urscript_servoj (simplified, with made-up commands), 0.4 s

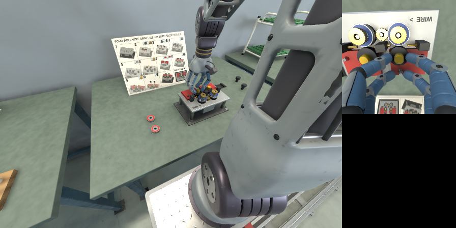R joints 21 5 123 0 52 -111, 689 -143 119, 0 0 -100, 0 100 0, 24, tips 19 -19 147, 18 20 147, -18 16 146, -18 -15 146. Torso joints 292. Base. Head -24 48. Camera 316 158 443, 61 -27 -74, -41 -91 0
servoj([0.3648, 0.0955, 2.1417, -0.0008, 0.9041, -1.9331])
rq_move(207)
set_thumb([0.019, -0.019, 0.147])
set_index([0.018, 0.020, 0.147])
set_middle([-0.018, 0.016, 0.146])
set_ring([-0.018, -0.015, 0.146])
set_torso([0.292])
set_base([0.000, 0.000, 0.0000])
set_head([-0.4205, 0.8363])

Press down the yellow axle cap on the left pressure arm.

servoj([0.3648, 0.0918, 2.1381, -0.0008, 0.9113, -1.9329])
rq_move(210)
set_index([0.018, 0.019, 0.147])
set_middle([-0.018, 0.019, 0.146])
set_ring([-0.018, -0.019, 0.147])
set_head([-0.4229, 0.8363])
